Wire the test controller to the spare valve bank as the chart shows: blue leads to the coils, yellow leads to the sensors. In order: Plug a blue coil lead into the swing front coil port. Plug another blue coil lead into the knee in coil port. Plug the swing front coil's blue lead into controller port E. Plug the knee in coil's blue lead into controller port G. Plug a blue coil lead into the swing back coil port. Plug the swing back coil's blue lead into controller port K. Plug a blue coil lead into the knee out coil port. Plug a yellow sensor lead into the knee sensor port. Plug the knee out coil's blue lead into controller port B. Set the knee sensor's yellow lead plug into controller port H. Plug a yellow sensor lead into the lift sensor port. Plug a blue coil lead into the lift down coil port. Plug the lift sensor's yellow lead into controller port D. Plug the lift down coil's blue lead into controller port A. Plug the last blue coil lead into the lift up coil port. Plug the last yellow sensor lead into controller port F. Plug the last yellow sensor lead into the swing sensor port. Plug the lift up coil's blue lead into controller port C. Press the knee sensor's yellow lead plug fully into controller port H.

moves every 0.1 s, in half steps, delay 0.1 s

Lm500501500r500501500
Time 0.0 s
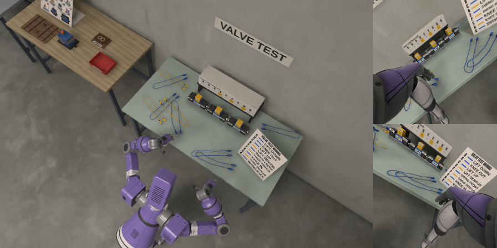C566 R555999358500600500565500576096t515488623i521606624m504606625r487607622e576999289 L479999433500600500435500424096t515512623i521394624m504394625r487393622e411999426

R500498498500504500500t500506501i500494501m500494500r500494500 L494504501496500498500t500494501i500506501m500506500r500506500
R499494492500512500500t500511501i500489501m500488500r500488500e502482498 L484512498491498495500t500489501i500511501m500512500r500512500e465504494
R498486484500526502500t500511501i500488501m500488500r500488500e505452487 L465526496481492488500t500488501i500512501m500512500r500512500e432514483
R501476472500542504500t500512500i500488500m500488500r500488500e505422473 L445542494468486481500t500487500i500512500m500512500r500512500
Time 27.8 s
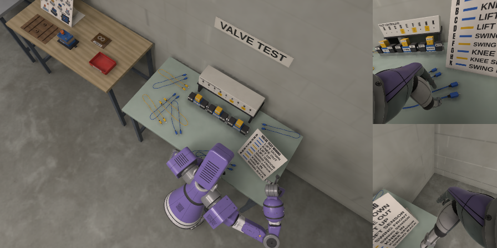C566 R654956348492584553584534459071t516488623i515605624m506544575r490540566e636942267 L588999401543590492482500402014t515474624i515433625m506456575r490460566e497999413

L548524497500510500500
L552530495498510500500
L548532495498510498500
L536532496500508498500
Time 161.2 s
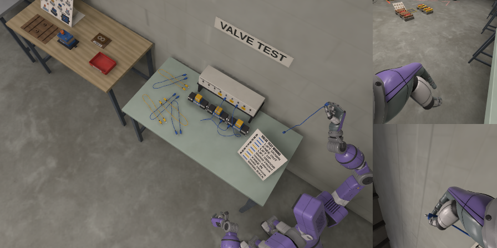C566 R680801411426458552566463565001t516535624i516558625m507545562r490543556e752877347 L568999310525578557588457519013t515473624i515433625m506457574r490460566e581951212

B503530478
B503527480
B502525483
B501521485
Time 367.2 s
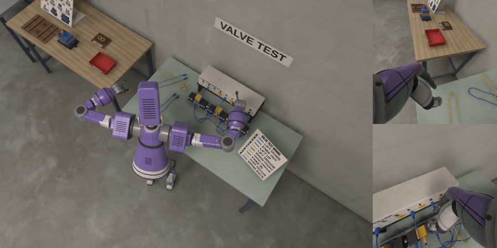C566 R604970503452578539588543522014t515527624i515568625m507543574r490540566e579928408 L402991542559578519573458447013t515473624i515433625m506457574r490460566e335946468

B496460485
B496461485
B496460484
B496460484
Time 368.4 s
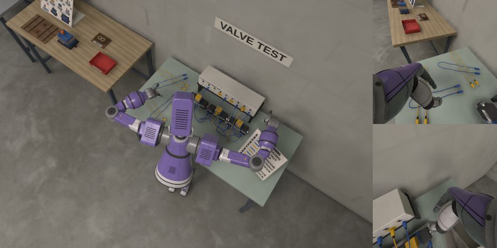C566 R658970468457578545590543511014t515527624i515568625m507543574r490540566e621928376 L463991532561578511566458438013t515473624i515433625m507457574r490460566e387946467

B498476491
B498479492
B498482493
R498500500 B499485494
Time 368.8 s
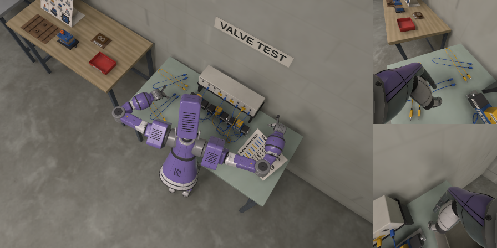C566 R669970459459578546590543508014t515527624i515568625m507543574r490540566e629928369 L475991529561578510564458436013t515473624i515433625m506457574r490460566e398946466

B499489496
B499493497
hold
hold
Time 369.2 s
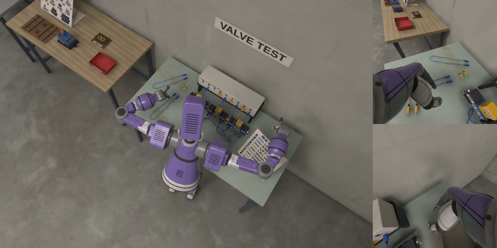C566 R673971455459578547590543507014t515527624i515568625m507543574r490540566e633928365 L481991527561578509563458435013t515473624i515433625m507457574r490460566e403946466

hold
hold
hold
hold
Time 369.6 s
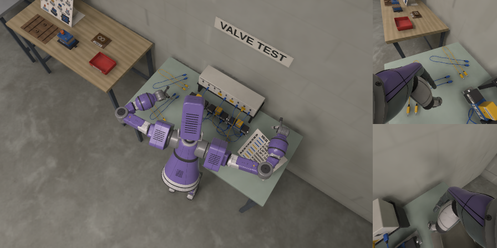C566 R673970456459578547590543507014t515527624i515568625m507543574r490540566e633928364 L480991527561578509563458435013t515473624i515433625m506457574r490460566e403946466

hold
hold
L496504498502508502500
L491508495502518504500
L481514492505532506500
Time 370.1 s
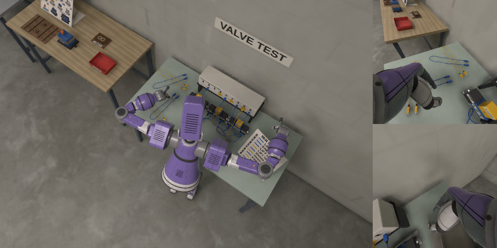C566 R673970456459578547590543507014t515527624i515568625m507543574r490540566e633928364 L480991527561579508562458434013t515473624i515433625m507457574r490460566e403945465

L473522489509546507500
L468530485513556509500
L468534483513560509500
L466540481513564507500
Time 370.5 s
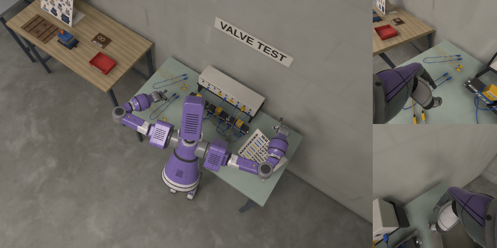C566 R673970455459578547590543507014t515527624i515568625m507543574r490540566e633928364 L475996524557582494541465416013t515473624i515433625m507457574r490460566e400932459

L464544482515562504500
L464542484514558503500
L466540483514556503500
L468542485514554501500e493522495
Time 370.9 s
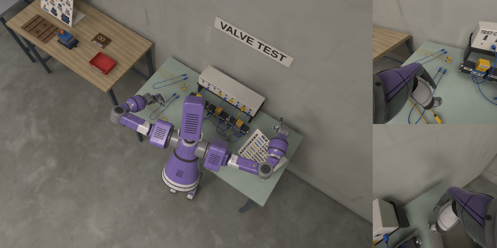C566 R673970455459578547590543507014t515527624i515568625m507543574r490540566e633928364 L468999520548585479501475403013t515473624i515433625m507457574r490460566e400924455

L472544485514552499500
L474548485514554499500
L474554483514554497500
L474560483514556495500
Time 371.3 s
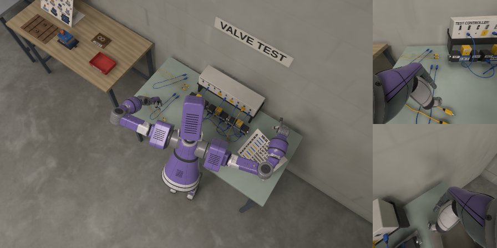C566 R673970455459578547590543507014t515527624i515568625m507543574r490540566e633928364 L461999516539588471465485408013t515473624i515433625m507457574r490460566e399930455

L476566480514558495500
L478568480514554495500
L482564482511546493500
L486554483507534493500
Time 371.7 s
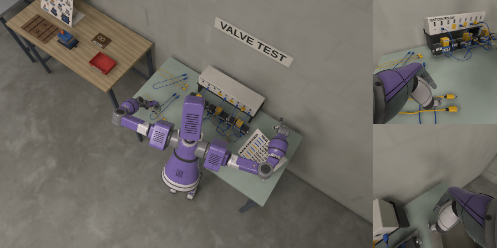C566 R673970455459578547590543507014t515527624i515568625m507543574r490540566e633928364 L456999512530589466431495428013t515473624i515433625m507457574r490460566e400940459

L492538485506522497500
L497524488502512500500
L499512494
L502504498500500500500
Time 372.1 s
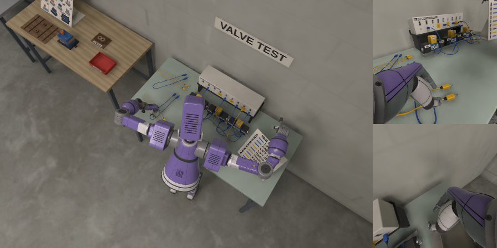C566 R673970456459578547590543507014t515527624i515568625m507543574r490540566e633928364 L454999509526590464419500441013t515473624i515433625m507457574r490460566e401946462

hold
hold
L505506493
L514514484500502500500
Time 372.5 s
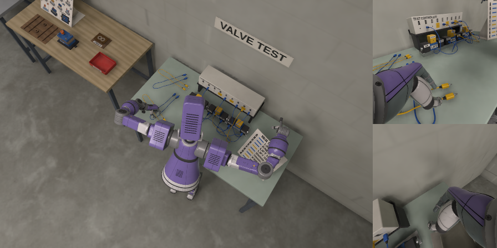C566 R673970455459578547590543507014t515527624i515568625m507543574r490540566e633928364 L454999508526590464419500441013t515473624i515433625m507457574r490460566e401946462

L521526474500504500500
L525534469500504500500
L521540472500504500500
L514538482
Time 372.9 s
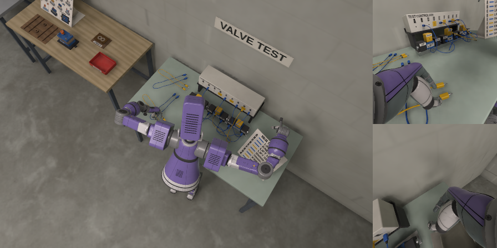C566 R673970455459578547590543507014t515527624i515568625m507543574r490540566e633928364 L458999504525590464418500443013t515473624i515433625m507457574r490460566e402948462

L507530491
L502518496
L502508498
hold
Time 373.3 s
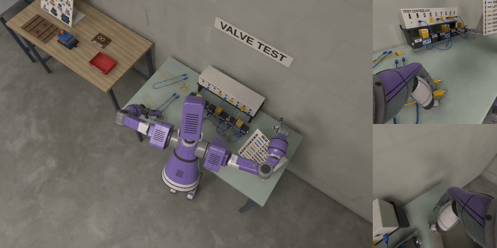C566 R673970456459578547590543507014t515527624i515568625m507543574r490540566e633928364 L460999501525590463417500444013t515473624i515433625m507457574r490460566e403952463

hold
Lt500499500i500502500
Lt500495499i501505499r500500499
Lt501487497i502513497m500500497r500500497
Lt502480494i503519493
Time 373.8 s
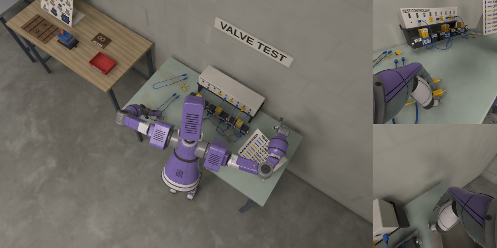C566 R673970455459578547590543507014t515527624i515568625m507543574r490540566e633928364 L460999501525590463417500444009t515471624i515436625m507457574r490460566e403952463

Lt501487496i502512496m500500497r500500497
Lt501484494i502515494m500500497r500500497
Lm500500497
L500498500t502484494i503516494m500500497r500500497
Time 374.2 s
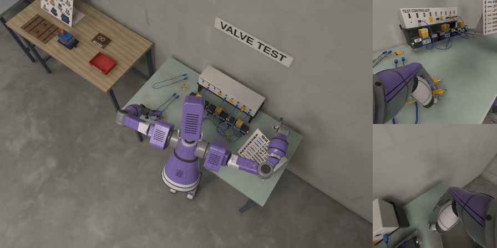C566 R673970455459578547590543507014t515527624i515568625m507543574r490540566e633928364 L460999501525590463417500444001t516465622i516441623m507457570r490460562e403952463

L500494500m500500497r500500497
L500486502
L500478502t502483494i503518493m500500497r500499498
L498470504
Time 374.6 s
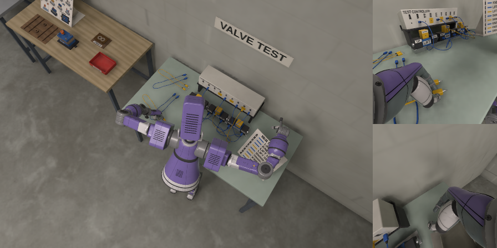C566 R673970456459578547590543507014t515527624i515568625m507543574r490540566e633928364 L460999501525590463418500443001t516465622i517441624m507457566r490460558e403951463

L497462506
L497456506m500499498r500499499
L497456506
L498462504
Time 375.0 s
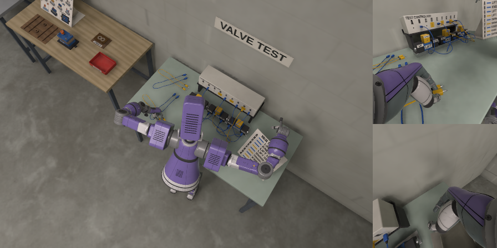C566 R673970456459578547590543507014t515527624i515568625m507543574r490540566e633928364 L459999502525590464418500443001t516465623i517442624m507456564r490458557e401946461

L498470502m500499499r500499499
hold
L500496500
hold
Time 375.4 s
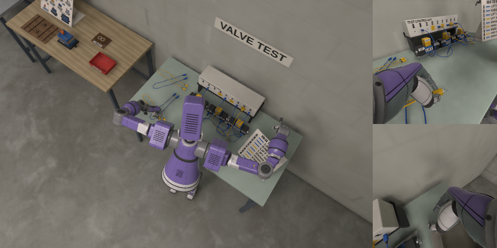C566 R673970455459578547590543507014t515527624i515568625m507543574r490540566e633928364 L459999503525590464417500444002t516465623i517442624m507455562r490457556e400943460

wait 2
L502486502500498502500
L509468505498492502500
L527448511498478504500
L542440516497464506500
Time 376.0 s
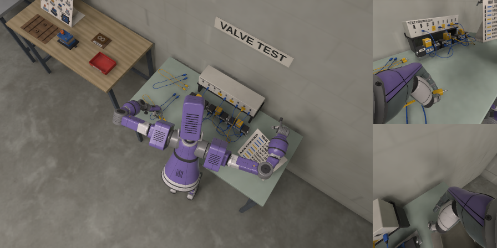C566 R673970456459578547590543507014t515527624i515568625m507543574r490540566e633928364 L460999503525590464419499442002t516465623i517442624m507455562r490457556e400941459

L548446519495460507500
L548456519495460507500
L546462519495460507500
L546466517492460505500
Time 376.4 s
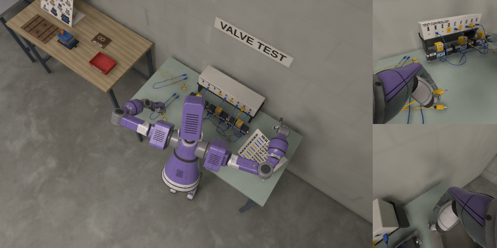C566 R673970455459578547590542507014t515527624i515568625m507543574r490540566e633928364 L469999507529590468437493422002t516465623i517442624m507455562r490457556e399935457

L546470517492460505500
L546472517492458505500
L553472525492450505500
L561470530490442505500
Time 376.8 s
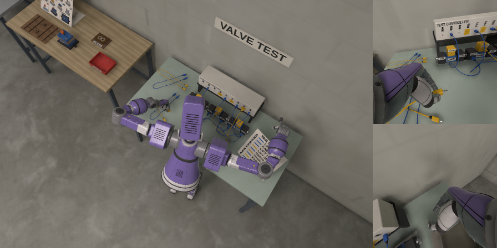C566 R673970455459579547590542507014t515527624i515568625m507543574r490540566e633928364 L479999511534590473462487408002t516465623i517442624m507455562r490457556e400935459

L568476535488436505500
L568482535488434503500
L570490531488434501500e570608571
L571496529486434499500e591602577
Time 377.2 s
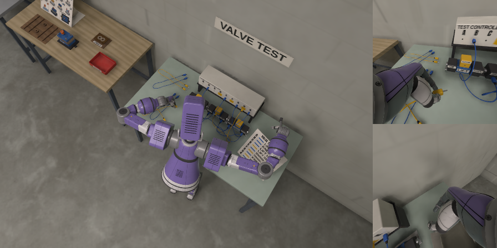C566 R673970455459579547590542507014t515527624i515568625m507543574r490540566e633928364 L493999518541589482504478402002t515465623i517442624m507455562r490457556e406953468

L573504528486434499500e604592573
L573514526486436497500t503482494e616580566
L576522530487438495500
L580532532487438495500
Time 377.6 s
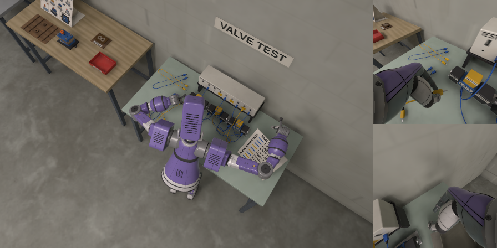C566 R673970456459579547590542507014t515527624i515568625m507543574r490540566e633928364 L508999525549587495547469417002t516465623i517442624m507455562r490457556e426972483

L576540532489444495500
L567550525491454495500
L546552517494468497500
L525544509498484498500
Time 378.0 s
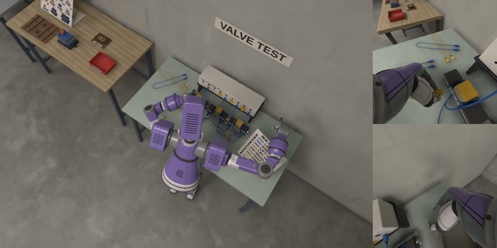C566 R673970456459579547590542507014t515527624i515568625m507543574r490540566e633928364 L523999532552585508574461445001t516465623i517441624m507455562r490457556e449983490

L512538503500494498500
L510532499
L512522497e508502499
L514512495
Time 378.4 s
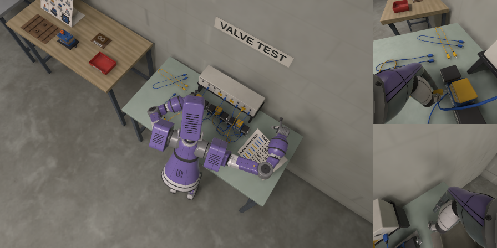C566 R673970455459578547590542507014t515527624i515568625m507543574r490540566e633928364 L527999534552585511577459452001t516465623i517441624m507455562r490457556e454987488

L515504494
L513502493
L510500495
hold
